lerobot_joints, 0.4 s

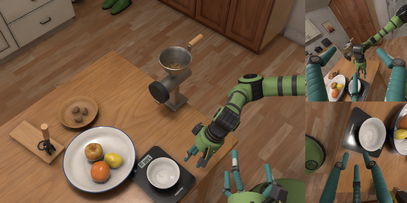R joints 63 22 -54 99 -131 100 -44, 562 -71 125, 39 10 -92, 90 16 40, 42. L joints 58 26 -9 91 -62 88 -37, 475 85 416, -10 -99 -7, -99 10 -3, 102. Torso joints 630. Camera 663 406 1100, 3 -60 -80, -100 0 -5
{"right_j1.pos": 62.7, "right_j2.pos": 22.5, "right_j3.pos": -53.5, "right_j4.pos": 98.9, "right_j5.pos": -131.2, "right_j6.pos": 100.0, "right_j7.pos": -43.7, "right_grip.pos": 41, "left_j1.pos": 58.5, "left_j2.pos": 25.5, "left_j3.pos": -8.7, "left_j4.pos": 90.8, "left_j5.pos": -61.9, "left_j6.pos": 88.3, "left_j7.pos": -36.5, "left_grip.pos": 100, "t1.pos": 629.6}

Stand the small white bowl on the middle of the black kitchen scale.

{"right_j1.pos": 67.7, "right_j2.pos": 27.4, "right_j3.pos": -57.2, "right_j4.pos": 106.7, "right_j5.pos": -123.5, "right_j6.pos": 101.8, "right_j7.pos": -36.8, "right_grip.pos": 41, "left_j1.pos": 58.4, "left_j2.pos": 25.5, "left_j3.pos": -8.7, "left_j4.pos": 90.7, "left_j5.pos": -61.9, "left_j6.pos": 88.3, "left_j7.pos": -36.6, "left_grip.pos": 100, "t1.pos": 630.1}
